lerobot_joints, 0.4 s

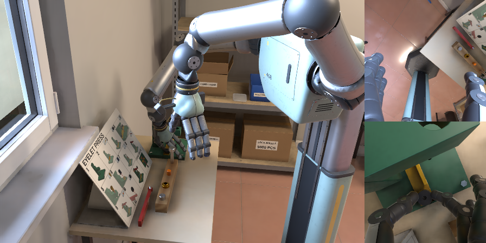R joints 73 51 -114 88 -74 -12 -7, 396 -428 43, -25 -25 -94, -72 69 1, 18, tips 0 -20 144, 23 78 145, 0 16 146, -23 77 145. L joints 136 26 -123 113 -64 32 -83, 482 127 423, 1 0 -100, 24 -97 0, 126, tips 0 76 145, 23 -74 147, 0 -74 147, -23 -74 147. Torso joints 823. Base. Camera 746 970 944, -26 -85 -47, -96 28 1
{"right_j1.pos": 73.3, "right_j2.pos": 51.4, "right_j3.pos": -113.5, "right_j4.pos": 88.0, "right_j5.pos": -73.6, "right_j6.pos": -12.0, "right_j7.pos": -6.9, "right_grip.pos": 15, "right_thumb_x.pos": 0.0, "right_thumb_y.pos": -20.1, "right_thumb_z.pos": 144.2, "right_index_x.pos": 23.0, "right_index_y.pos": 78.0, "right_index_z.pos": 145.3, "right_middle_x.pos": 0.0, "right_middle_y.pos": 16.0, "right_middle_z.pos": 146.3, "right_ring_x.pos": -23.0, "right_ring_y.pos": 77.2, "right_ring_z.pos": 145.4, "left_j1.pos": 135.7, "left_j2.pos": 25.8, "left_j3.pos": -123.3, "left_j4.pos": 113.0, "left_j5.pos": -63.9, "left_j6.pos": 32.5, "left_j7.pos": -83.2, "left_grip.pos": 100, "left_thumb_x.pos": 0.0, "left_thumb_y.pos": 75.7, "left_thumb_z.pos": 144.9, "left_index_x.pos": 23.0, "left_index_y.pos": -74.1, "left_index_z.pos": 146.5, "left_middle_x.pos": 0.0, "left_middle_y.pos": -74.1, "left_middle_z.pos": 146.5, "left_ring_x.pos": -23.0, "left_ring_y.pos": -74.1, "left_ring_z.pos": 146.5, "t1.pos": 823.4, "forward.pos": 0.0, "left.pos": 0.0, "turn_left.pos": 0.0}

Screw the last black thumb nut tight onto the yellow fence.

{"right_j1.pos": 73.4, "right_j2.pos": 51.3, "right_j3.pos": -113.5, "right_j4.pos": 88.1, "right_j5.pos": -73.4, "right_j6.pos": -12.1, "right_j7.pos": -6.8, "right_grip.pos": 18, "right_thumb_x.pos": 0.0, "right_thumb_y.pos": -22.9, "right_thumb_z.pos": 143.7, "right_index_x.pos": 23.0, "right_index_y.pos": 77.9, "right_index_z.pos": 145.4, "right_middle_x.pos": 0.0, "right_middle_y.pos": 18.3, "right_middle_z.pos": 146.2, "right_ring_x.pos": -23.0, "right_ring_y.pos": 77.9, "right_ring_z.pos": 144.9, "left_j1.pos": 135.7, "left_j2.pos": 25.7, "left_j3.pos": -123.2, "left_j4.pos": 113.0, "left_j5.pos": -63.9, "left_j6.pos": 32.5, "left_j7.pos": -83.2, "left_grip.pos": 100, "left_thumb_x.pos": 0.0, "left_thumb_y.pos": 75.8, "left_thumb_z.pos": 144.9, "left_index_x.pos": 23.0, "left_index_y.pos": -74.1, "left_index_z.pos": 146.5, "left_middle_x.pos": 0.0, "left_middle_y.pos": -74.1, "left_middle_z.pos": 146.5, "left_ring_x.pos": -23.0, "left_ring_y.pos": -74.1, "left_ring_z.pos": 146.5, "t1.pos": 823.4, "forward.pos": 0.0, "left.pos": 0.0, "turn_left.pos": 0.0}
